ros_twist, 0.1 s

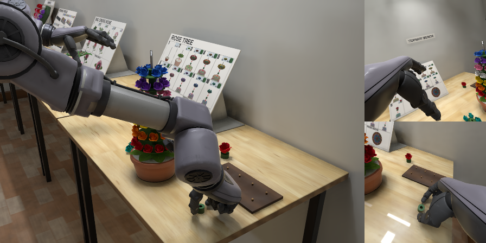R 487 -371 18, -10 36 -93, 100 2 -10, 16, tips 15 25 124, 22 68 126, 5 44 74, -11 40 66, -27 38 59. L 462 115 257, 45 -49 -75, -82 11 -56, 96, tips 15 12 123, 26 -105 124, 5 -106 125, -16 -106 122, -40 -102 103. Base. Camera 113 -833 468, 52 76 -39, 82 -57 0

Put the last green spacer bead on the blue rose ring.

right_twist: {linear: {x: 0.007, y: 0.009, z: -0.010}, angular: {x: 0.00, y: 0.00, z: 0.00}}
right_gripper: {position: 0.016}
right_thumb: {thumb_x: 0.000, thumb_y: 0.000, thumb_z: 0.000}
right_index: {index_x: 0.000, index_y: 0.000, index_z: 0.000}
right_middle: {middle_x: 0.000, middle_y: 0.000, middle_z: 0.000}
right_ring: {ring_x: 0.000, ring_y: 0.000, ring_z: 0.000}
right_little: {little_x: 0.000, little_y: 0.000, little_z: 0.000}
left_twist: {linear: {x: 0.000, y: 0.000, z: 0.000}, angular: {x: 0.00, y: 0.00, z: 0.00}}
left_gripper: {position: 0.096}
left_thumb: {thumb_x: 0.000, thumb_y: 0.000, thumb_z: 0.000}
left_index: {index_x: 0.000, index_y: 0.000, index_z: 0.000}
left_middle: {middle_x: 0.000, middle_y: 0.000, middle_z: 0.000}
left_ring: {ring_x: 0.000, ring_y: 0.000, ring_z: 0.000}
left_little: {little_x: 0.000, little_y: 0.000, little_z: 0.000}
cmd_vel: {linear: {x: 0.000, y: 0.000}, angular: {z: 0.00}}
